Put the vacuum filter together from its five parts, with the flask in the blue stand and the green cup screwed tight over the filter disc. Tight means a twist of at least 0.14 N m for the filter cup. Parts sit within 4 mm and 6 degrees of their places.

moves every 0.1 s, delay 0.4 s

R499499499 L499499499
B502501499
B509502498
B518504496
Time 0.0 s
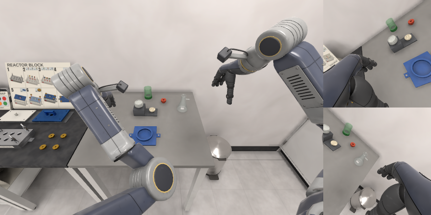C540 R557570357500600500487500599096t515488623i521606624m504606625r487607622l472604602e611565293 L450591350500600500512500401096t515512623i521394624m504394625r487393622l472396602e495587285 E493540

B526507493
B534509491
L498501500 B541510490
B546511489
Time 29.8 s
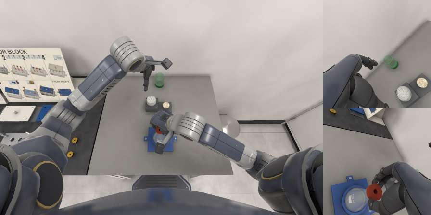C560 R499642304500600500429500570032t515522624i524569626m506568625r490543556l478542551e586621262 L487611351500600500483500401096t515512623i523394624m506394625r490460566l479461559e421601298 E500560

Rt500498500i500502500m500502500
Rt500497500i500503500m500503500
Rt500496500i500504500m500504500
Rt500490500i500512500m500511500r500500503l501498502
R500500499t500493500i500510500m500510500r500499504l500499503
Rr500498507l501498506
hold
Rr500501503l500500503
Rr500500502l500500502
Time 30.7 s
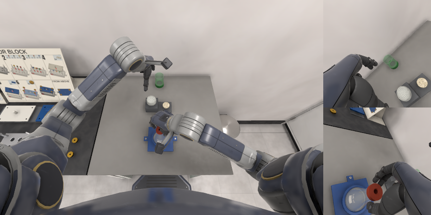C560 R499642304500600500429500570048t515514624i524578626m506577625r490542558l478541552e586621262 L487611351500600500483500401096t515512623i523394624m506394625r490460566l479461559e421601298 E500560

Rr500500502l500500502
hold
R500499499r500499501
R500496499
R500490499 L500501499500501500500t500496501i501507501m500504500
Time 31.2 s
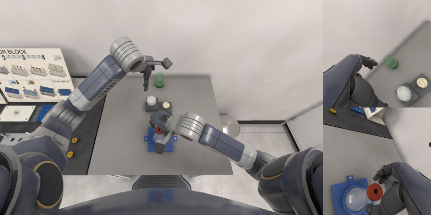C560 R499642304500600500429500570054t515512624i524581626m506581625r490541564l478540558e586621262 L487611351500600500483500401096t515512623i523394624m506394625r490460566l479461559e421601298 E500560

R502479499500498500500 L500510499500505500500t500488501i501515501m500512500
R506469499500495500500 L500520499500511500500i500514501m500512500
R517466502500492500500 L500529499500515499500t500488500i500505500m500512500
R529467505500490500500 L499536499500517499500t500495500i500504500m500505500
R539473506500489500500 L500539498500518500500t500495500m500505500e490514476
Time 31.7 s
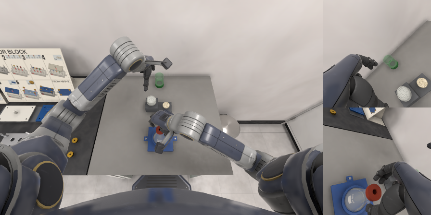C560 R499640304500600500429500570054t515512624i524581626m506581625r490540566l478539559e585621262 L487611352500600500482500402096t515511623i523397625m506395625r490460566l479461559e421601298 E500560

R544480507500489500500 L501538498500519500500t500492500i500504500r500500499e491511480
R547486508500489500500e525489483 L501537498500519500500t500498500i500501500r500500499e493509482
R548491508499488499500 L500535499500518499500r499500500e495507486
R547495508499488499500 L499528499501515499500i500499500r500500501e497504490
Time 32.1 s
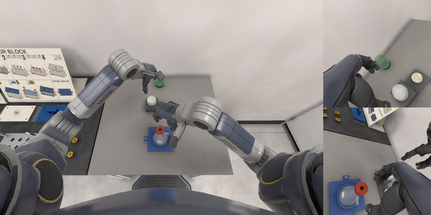C560 R505628305500600500423500564054t515512624i524581626m506581625r490540566l478539559e588619267 L487621352500600500466500406074t515498624i524409626m506409625r490460566l479461559e418607290 E500560

R548498508500489500500 L499520499501511500500
R548500508500489500500 L499510499500506500500
R548502508500489500500
R547506508500488500500
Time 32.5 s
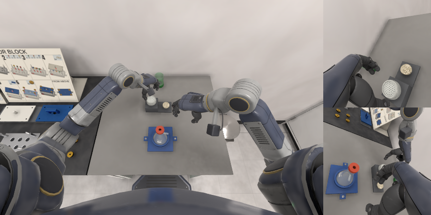C560 R524619309500600501413500549054t515512624i524581626m506581625r490540566l478539559e599613260 L487638351500600499440499420065t515493624i524413626m506412625r490460566l479461559e415611282 E500560

R544509507500489499500
R534511506500491499500
R523512504500493499500
R511508501
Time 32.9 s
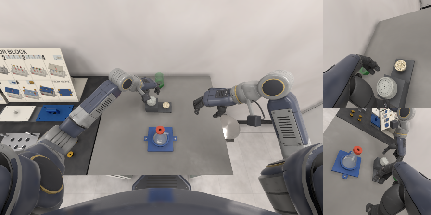C560 R546619313500600501406500534054t515512624i524581626m506581625r490540566l478539559e605610252 L487646351500600500429500429067t515494624i524412626m506412625r490460566l478461559e414612280 E500560

hold
hold
hold
hold
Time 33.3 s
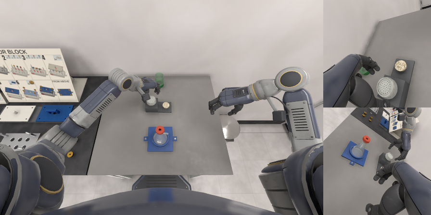C560 R563623316499600501402499519054t515512624i524581626m506581625r490540566l478539559e607607249 L487646351500600500430500429067t515494624i524412626m506412625r490460566l478461559e414612280 E500560

hold
hold
R498499499
hold
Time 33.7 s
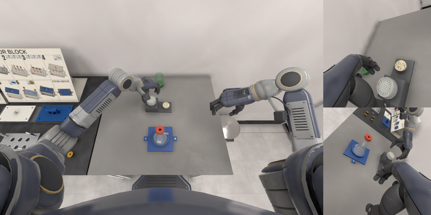C560 R565625316500600500401500517054t515512624i524581626m506581625r490540566l478539559e608607249 L487646351500600500430500429067t515494624i524412626m506412625r490460566l478461559e414612280 E500560

hold
R500500499
L500501499
L500507499
L499513499t500495500i500503500m500504500
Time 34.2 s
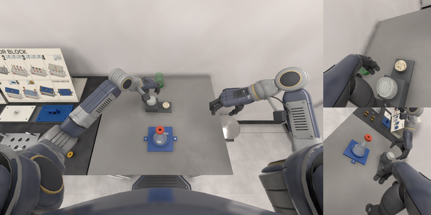C560 R564625316500600500401500517054t515512624i524581626m506581625r490540566l478539559e607607249 L487646351500600500430500429067t515494624i524412626m506412625r490460566l478461559e414612280 E500560

R499499499 L498515499i500504500m500505500
L499515499t500495500i500504500m500505500
L499514499t500495500i500504500m500505500
L499511499i500504500m500505500
L499507500t500496500i500505500m500505500
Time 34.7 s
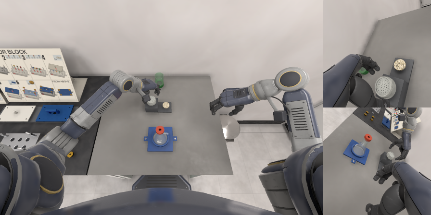C560 R564625316500600500402500517054t515512624i524581626m506581625r490540566l478539559e607607249 L487649351500600499430500429066t515493624i524412626m506413625r490460566l478461559e415613279 E500560

L500504499t500496500i500505500m501505500
Lt500501500i500505500m501500500
Li500505500
Lt500494499i500502499m500503499r500500499
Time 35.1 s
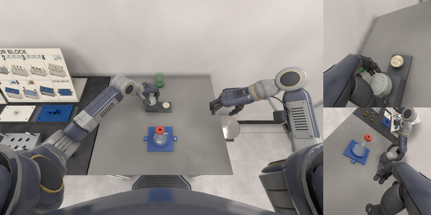C560 R564625316500600500402500517054t515512624i524581626m506581625r490540566l478539559e607607249 L487655351500600499430500429055t515488624i524417626m506419625r490460566l478461559e416615277 E500560

Lt501486498i499504499m499507498r500500497l501499498
L499500499t501481497i499507499m499509498
Li499508499r500500497l501499497
L499498499t501482498i499509499m500510498r500500497
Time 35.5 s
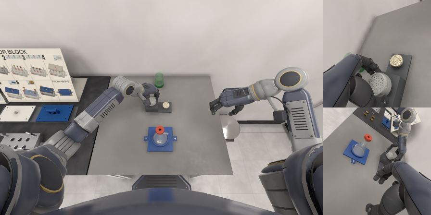C560 R564625316500600500402500517054t515512624i524581626m506581625r490540566l478539559e607607249 L487656352500600500430500429051t515488624i524422626m507421625r490460566l478461559e416615277 E500560

L499492499r500500497l500500498
L500484499r500500497l500500498
L500472499e494490511
L500463498m500509498r500500497l500499498e492487514
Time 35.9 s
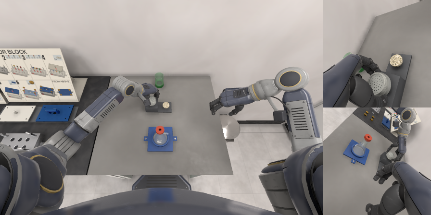C560 R564625316500600500402500517054t515512624i524581626m506581625r490540566l478539559e607607249 L487656351500600500430500429047t515485624i524422625m506422625r490460563l479460557e416615277 E500560

L502459489e494490511
L505460478r500499498l500499498e495493506
L507464467e496496501
L510468459
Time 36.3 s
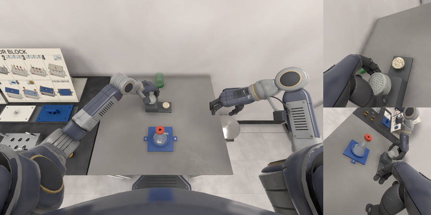C560 R564625316500600500402500517054t515512624i524581626m506581625r490540566l478539559e607607249 L487650351500600500430500429047t515485624i524423625m506423625r490460560l479460554e415613279 E500560

L512473454t500482497r499499499l500499499
L512477452500501500500
L512481451
L513485451r500499499e507502504
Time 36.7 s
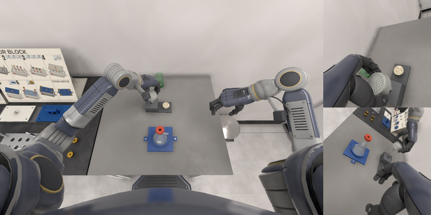C560 R564625316500600500402500517054t515512624i524581626m506581625r490540566l478539559e607607249 L489634345500600500430500429047t515485624i524423625m506423625r490459558l478459552e412610281 E500560

L512490454
L510494460
L507500471
L504505482
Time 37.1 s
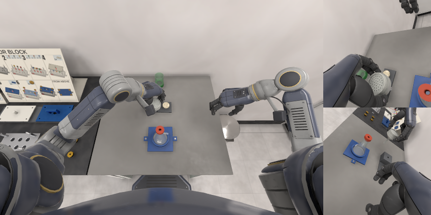C560 R564625316500600500402500517054t515512624i524581626m506581625r490540566l478539559e607607249 L494622323501600501429501429047t515485624i524423625m506423625r490458557l478458551e414612280 E500560

L502505491
hold
L499500499
hold
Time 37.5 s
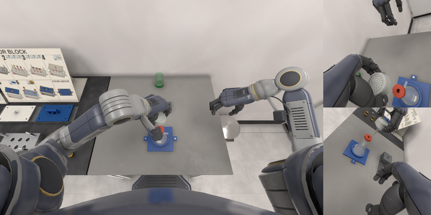C560 R564624317500600500402500517054t515512624i524581626m506581625r490540566l478539559e607607250 L499619306501600501429501429047t515485624i524423625m506423625r490458556l478458551e417614280 E500560

L499500499
L499503499499500500500
L498508499
L498511499499500500500
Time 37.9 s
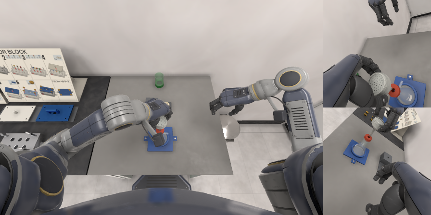C560 R564625317500600500402500517054t515512624i524581626m506581625r490540566l478539559e607607250 L500621304500600500429500429047t515485624i524423625m506423625r490458556l478458551e418615279 E500560

L499512498
L499513498
L499513499e494501490
L500513499e494500492
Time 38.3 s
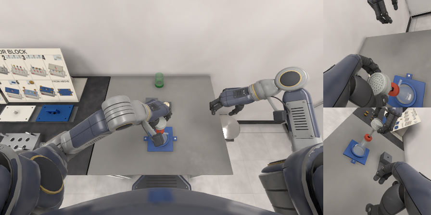C560 R564625317500600500402500517054t515512624i524581626m506581625r490540566l478539559e607607250 L499623304500600499429499429047t515485624i524423625m506423625r490458556l478458551e417616277 E500560

L499512499
L499510499
L499508499
L499507499
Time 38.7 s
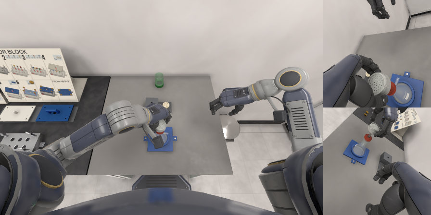C560 R564624317500600500402500517054t515512624i524581626m506581625r490540566l478539559e607607250 L499629304500600498429499429047t515485624i524423625m506423625r490458556l478458551e415617272 E500560

L499505499
L500503499
L500502499
L499501499
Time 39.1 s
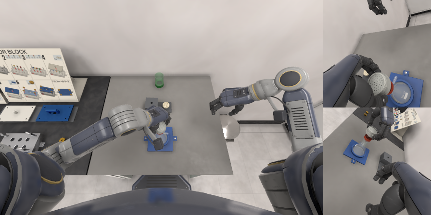C560 R564625317500600500402500517054t515512624i524581626m506581625r490540566l478539559e608607250 L499633304500600498429499429047t515485624i524423625m506423625r490458556l478458551e413617268 E500560

hold
hold
hold
hold
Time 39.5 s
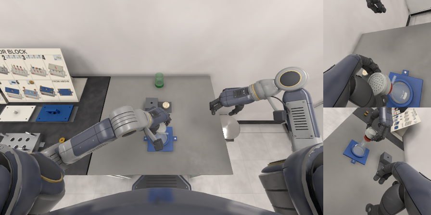C560 R564625317500600500402500517054t515512624i524581626m506581625r490540566l478539559e607607250 L499635304500600498429499429047t515485624i524423625m506423625r490458556l478458551e412617267 E500560

Lt500491499i499504500m500505499
Lt499500500i500501500m500501500
Lt500502500i500499500m500499500
Lt500502500i500497500m500497500
Lt500503500i500496500m500496500
Lt500503500
Lm500498500r500501502l500501502
Li500499500r500501504l500501503
L500497499t500506500i500493500m500493500l501502505
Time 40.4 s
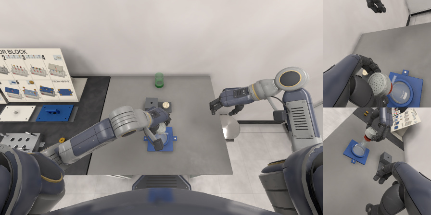C560 R564625317500600500402500517054t515512624i524581626m506581625r490540566l478539559e607607250 L499635304500600498429499429051t515487624i524421625m506421625r490458556l478458551e412617267 E500560

L499493499r500501506l500501503
L499483499500499500500t500495500i500503500m500503500r500501506l501502505
L500469500t501487499i500509499m500509499r500500503l501501502
L501462505500497500500t500495500i500505500m500505500r500500503l501501503
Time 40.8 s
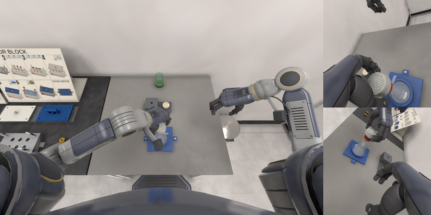C560 R564625317500600500402500517054t515512624i524581626m506581625r490540566l478539559e608607250 L499635304500600498429499429058t515490624i524418625m506417625r490459559l478459554e412617267 E500560

L502464513501495500500t500496500i500502500m500502500r500500501l500500501
L504477523501494500500t500503500i500499500m500499500r500500501l500500501
L506496534500493500500
L506514539500493500500m500499500e502495508
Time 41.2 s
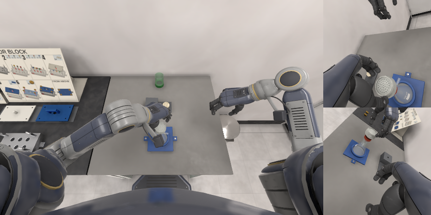C560 R564624317500600500402500517054t515512624i524581626m506581625r490540566l478539559e608607250 L499625305500600498430499428051t515485624i524420625m506419625r490460565l479461558e416618272 E500560

L506527540501493500500e500500499
L506534538501493500500
L506537536501494500500
L505540535501494500500
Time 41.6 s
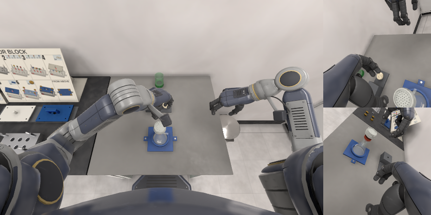C560 R564625317500600500402500517054t515512624i524581626m506581625r490540566l478539559e607607250 L502619317500600498438499422053t515487624i524419625m506419625r490460566l479461559e422613285 E500560

L505542533501493500500
L505543531502493499500e507504499
L504543529502493499500
L503540523501494500500
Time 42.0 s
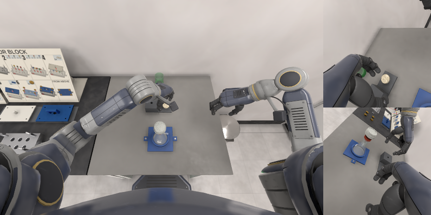C560 R564625316500600500402500517054t515512624i524581626m506581625r490540566l478539559e607607249 L505634334500600498446499416054t515488624i524419625m506418625r490460566l479461559e424614285 E500560

L502534516501496500500
L501523508501497500500
L499510502
hold
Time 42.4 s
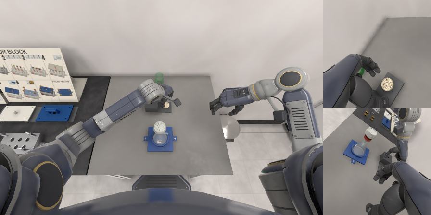C560 R564624316500600500402500517054t515512624i524581626m506581625r490540566l478539559e607607249 L507652347500600499455499411054t515488624i524419625m506418625r490460566l479461559e427615285 E500560

hold
hold
L499506499
L499511500t500495500i500504500m500504500
